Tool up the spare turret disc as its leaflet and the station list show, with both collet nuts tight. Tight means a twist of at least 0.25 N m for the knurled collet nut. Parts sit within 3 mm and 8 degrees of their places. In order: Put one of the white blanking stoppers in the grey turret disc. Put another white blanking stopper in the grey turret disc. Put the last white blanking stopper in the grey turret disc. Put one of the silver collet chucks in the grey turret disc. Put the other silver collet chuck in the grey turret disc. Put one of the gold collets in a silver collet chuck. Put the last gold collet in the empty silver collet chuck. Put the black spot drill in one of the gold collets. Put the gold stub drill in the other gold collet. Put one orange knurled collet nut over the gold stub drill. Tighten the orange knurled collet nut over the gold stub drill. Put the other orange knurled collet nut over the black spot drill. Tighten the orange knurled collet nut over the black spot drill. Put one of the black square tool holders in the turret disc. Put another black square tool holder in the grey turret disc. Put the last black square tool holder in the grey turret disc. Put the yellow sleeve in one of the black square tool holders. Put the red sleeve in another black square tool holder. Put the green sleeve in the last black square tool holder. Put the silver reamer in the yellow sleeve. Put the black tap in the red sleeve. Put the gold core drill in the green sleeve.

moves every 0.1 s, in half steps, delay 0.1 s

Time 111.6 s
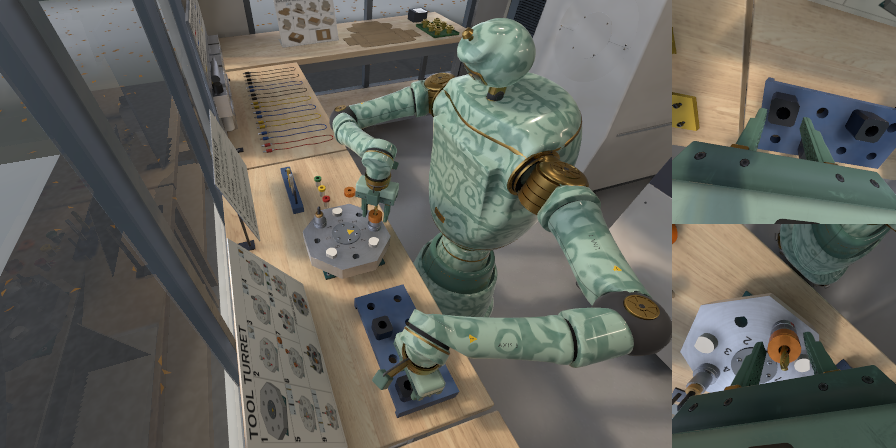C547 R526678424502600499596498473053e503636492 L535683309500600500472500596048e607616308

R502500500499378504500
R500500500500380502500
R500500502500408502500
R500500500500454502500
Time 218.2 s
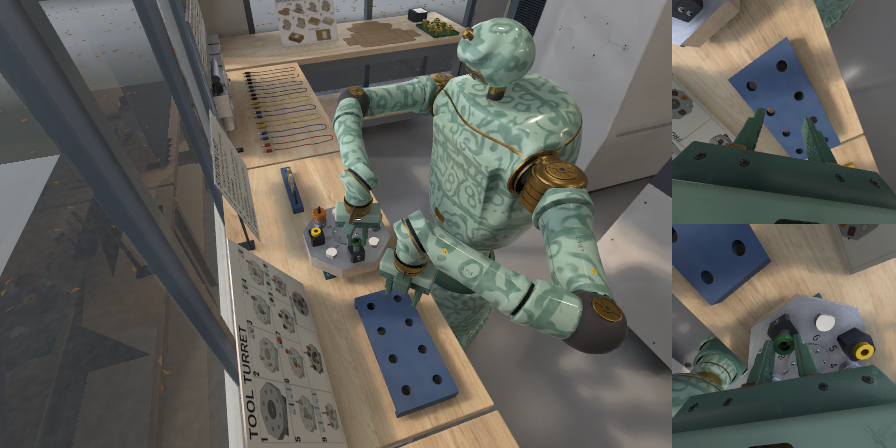C547 R511673395500600500400500506027e510609467 L535669350500600500588500453052e595620310

R502524500
R502530500
R502526500
R502516500
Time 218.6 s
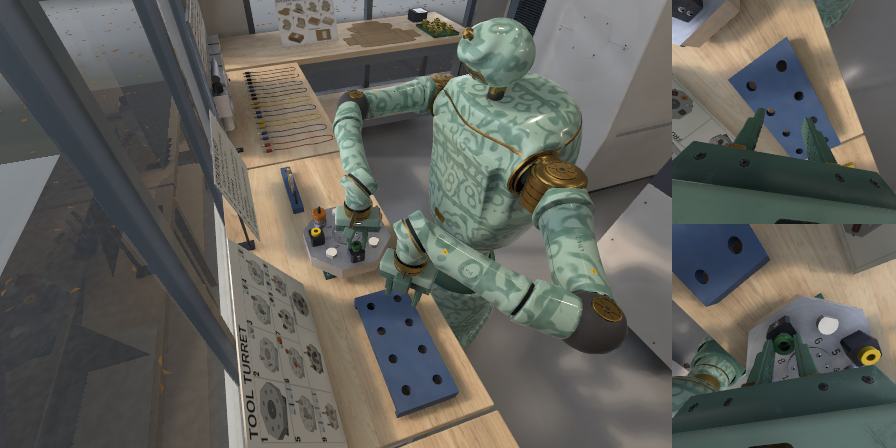C547 R511677395500600500400500506027e510611467 L535669350500600500588500453052e595620310

hold
hold
hold
R502502500500500500511
hold
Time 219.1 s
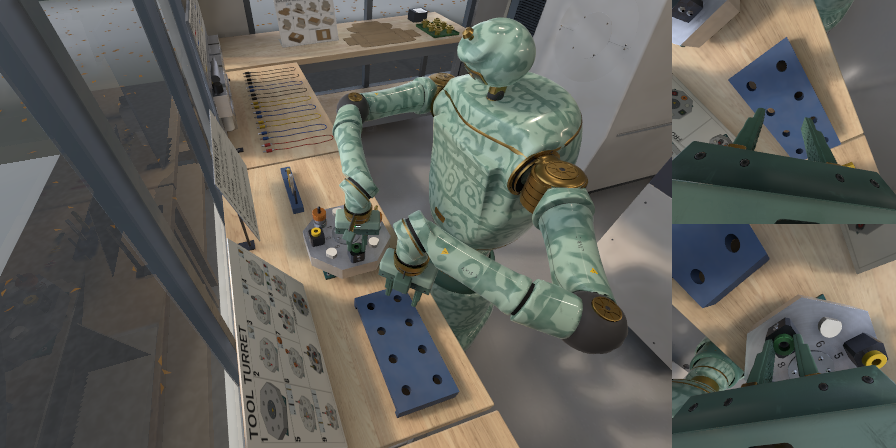C547 R511679395500600500400500506027e509613467 L535669350500600500588500453052e595620310

hold
hold
R500488502
R499464504
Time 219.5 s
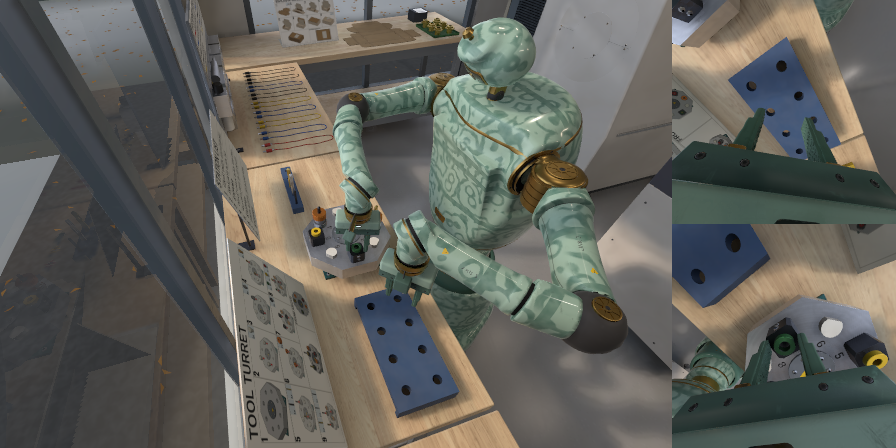C547 R511679395500600500400500506038e509613466 L535669350500600500588500453052e595620310

R490440518
R474432543
R456444570
R443464588
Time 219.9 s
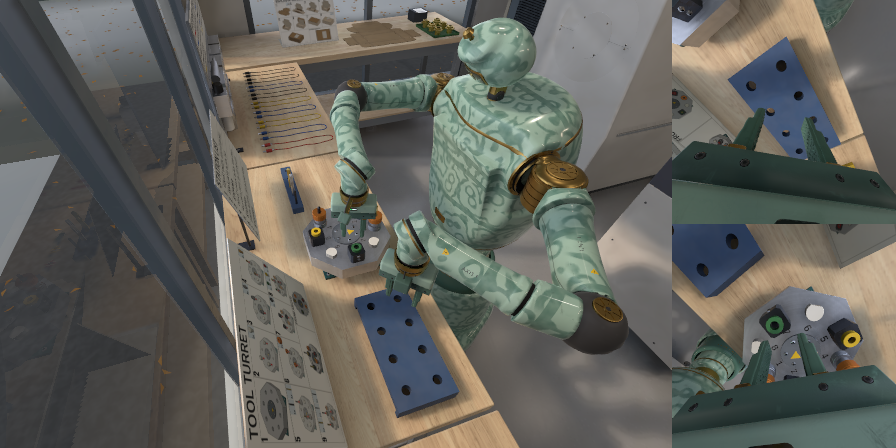C547 R507667401500600500400500506038e508606472 L535669350500600500588500453052e595620310

R437484597
R439496599
R438502601
R436502600
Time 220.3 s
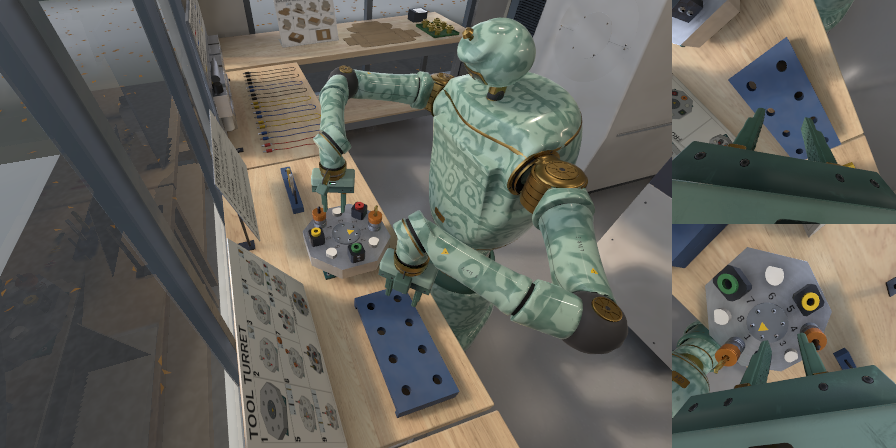C547 R494664421500600499400500506038e503604491 L535669350500600500588500453052e595620310

R436502600
R436502600
R437502599
R437502599
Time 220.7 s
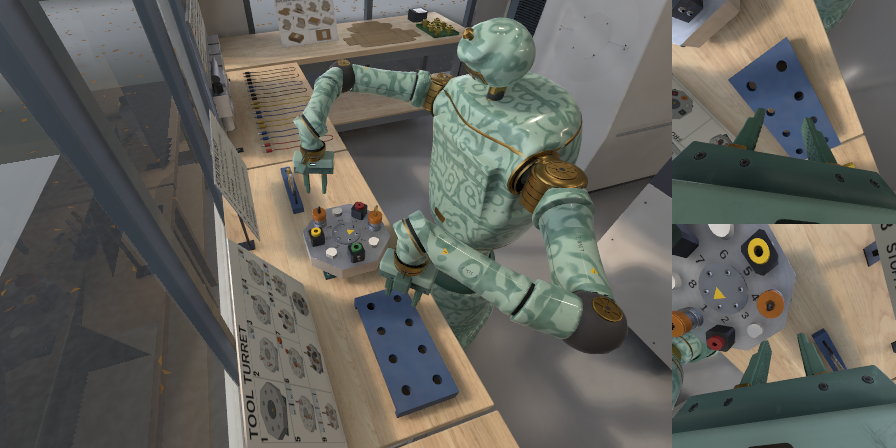C547 R480665442500600499400500506038e502607509 L535669350500600500588500453052e595620310

R437502599
R437502597
R440506595
R440516593
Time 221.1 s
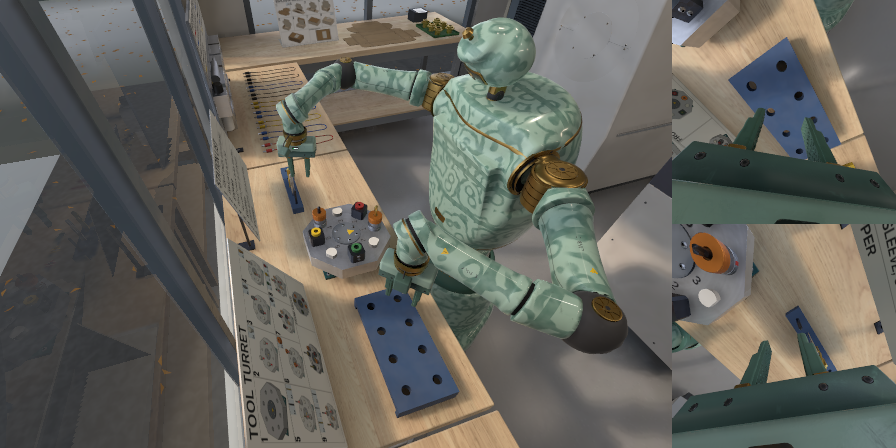C547 R466665463500600499400501506038e504610523 L535669350500600500588500453052e595620310

R452526577
R468536550
R484534525
R494518509
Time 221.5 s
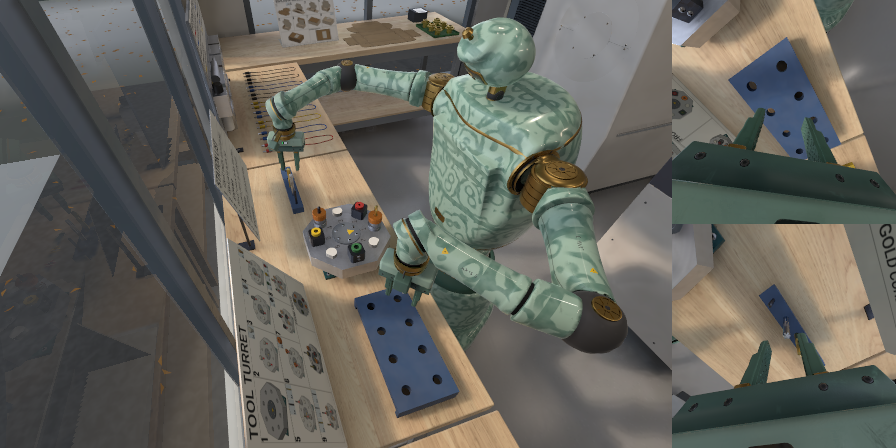C547 R457672477501600500400501506038e506615530 L535669351500600500588500453052e595620310

hold
hold
R502520498500500502493
R501544496
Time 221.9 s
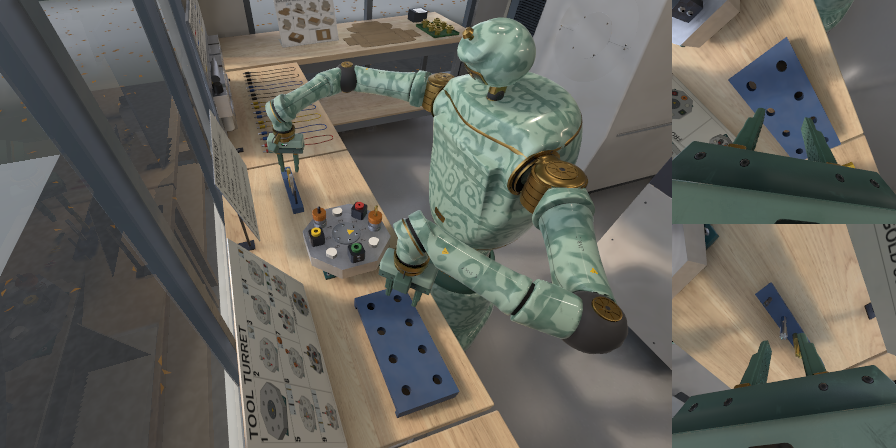C547 R457673477500600500400500506038e506616530 L535669350500600500588500453052e595620310

R500558498500500500500
R500558500
R502554500
R502546498
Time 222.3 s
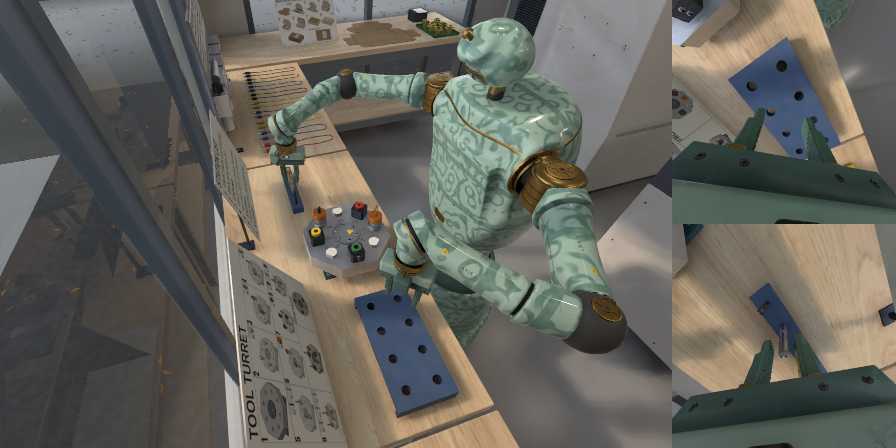C547 R457686477500600500400500506031e506622530 L535669350500600500588500453052e595620310

R500528500
hold
hold
hold
R502498500500500500469
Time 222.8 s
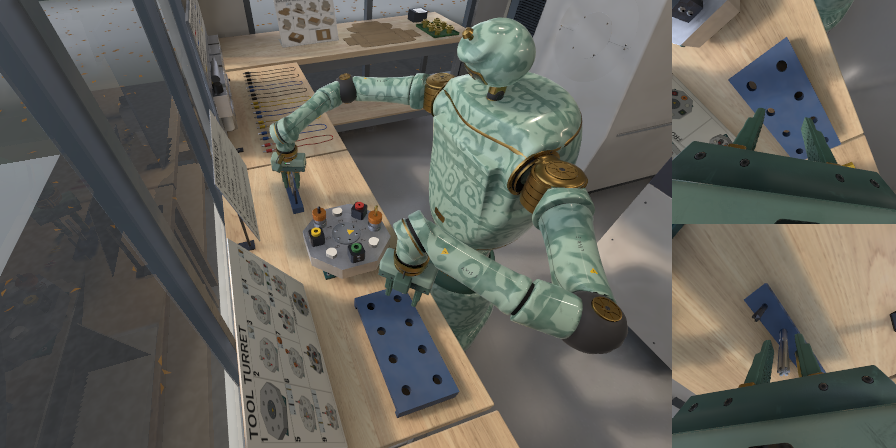C547 R457691477500600500400500506031e506625529 L535669350500600500588500453052e595620310

hold
hold
hold
R500486500
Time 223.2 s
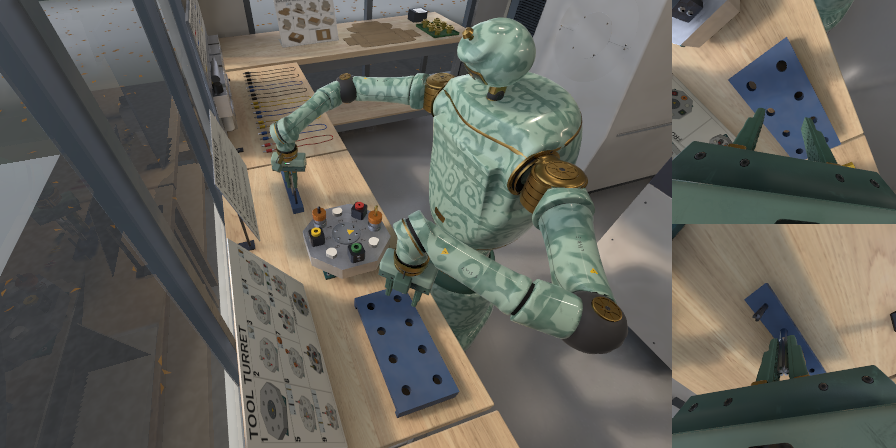C547 R457691477500600500400500506011e506625529 L535669350500600500588500453052e595620310

R500462500
R503432497
R506408491
R512400476e498442491
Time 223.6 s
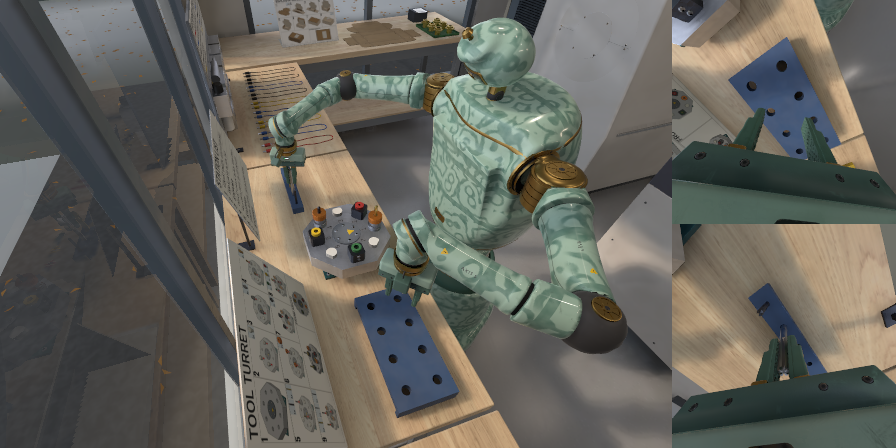C547 R457683477500600500400500506011e506622530 L535669351500600500588500453052e595620310

R518402457
R525416434
R533436415
R538456404
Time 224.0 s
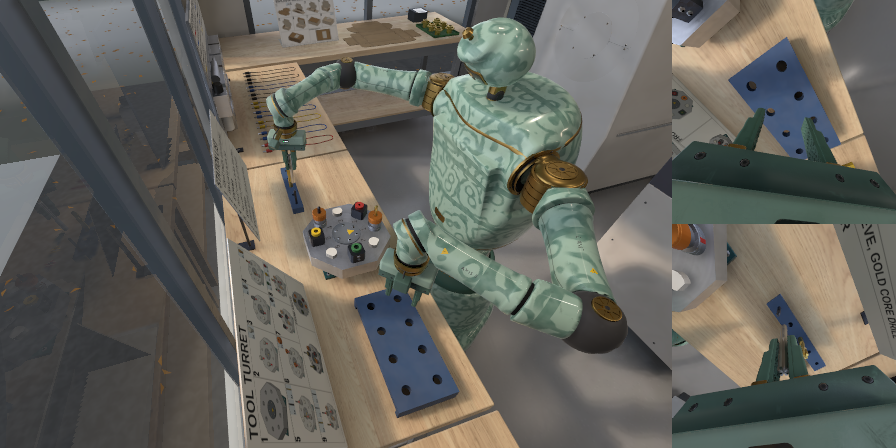C547 R460664468500600500400500506011e505610525 L535669351500600500588500453052e595620310

R540472396
R540480394
R542482395
R542484395
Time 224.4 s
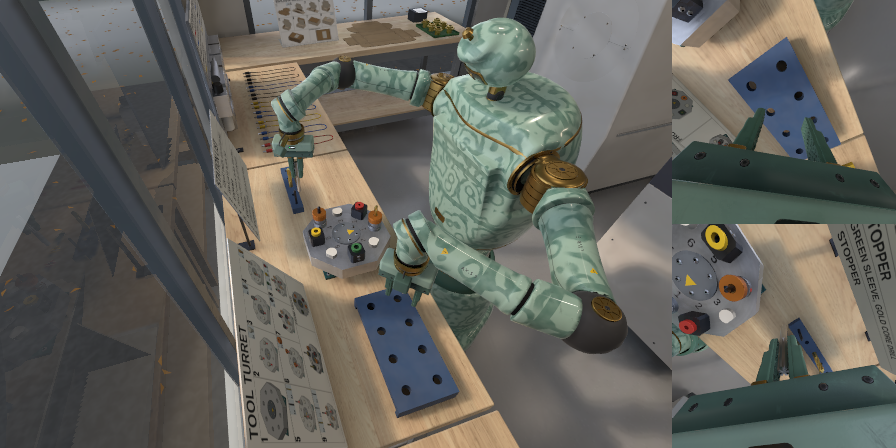C547 R469657446500600500400500506011e503604510 L535669350500600500588500453052e595620310

R542484395
R540490396
R539498398
R533512417
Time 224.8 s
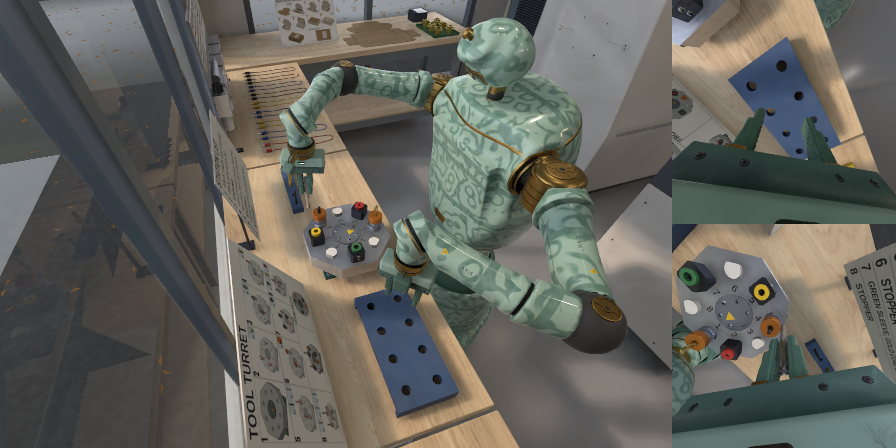C547 R477654424500600501400500506011e503601491 L535669350500600500588500453052e595620310

R523528446
R512528474
R504516491498500500500
hold
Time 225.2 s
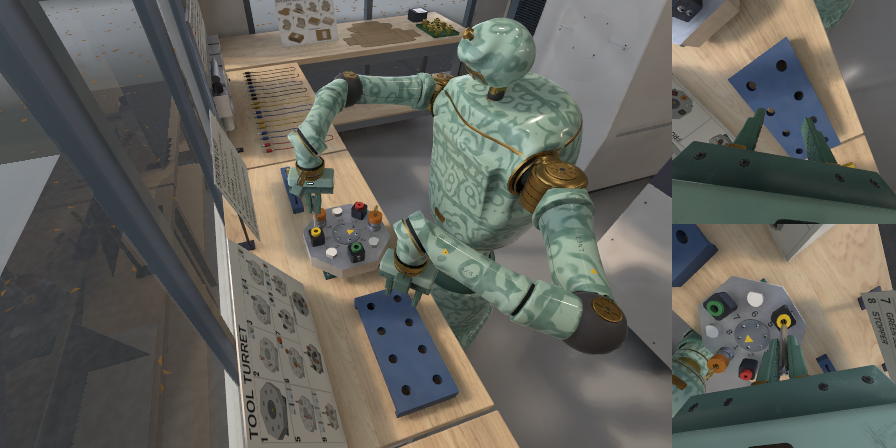C547 R482658411500600500400500506011e505604480 L535669350500600500588500453052e595620310

hold
hold
R500504500
R498512500
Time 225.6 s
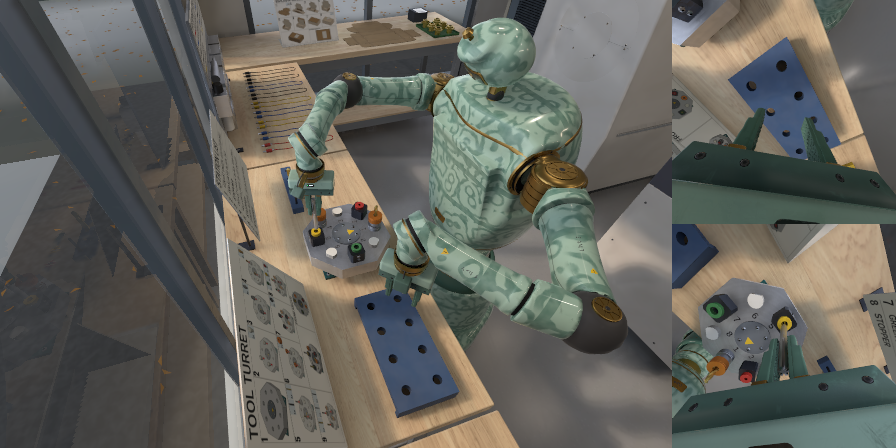C547 R483659411500600500400500506011e505605480 L535669350500600500588500453052e595620310

R498516500
R500516500
R502510500
hold
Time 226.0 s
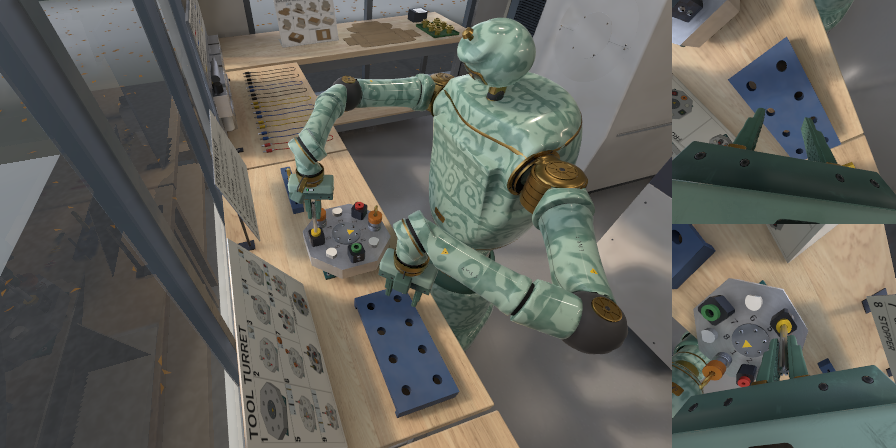C547 R482663410500600500400500506011e505607479 L535669350500600500588500453052e595620310

hold
R500510500
R500522500
R500528500
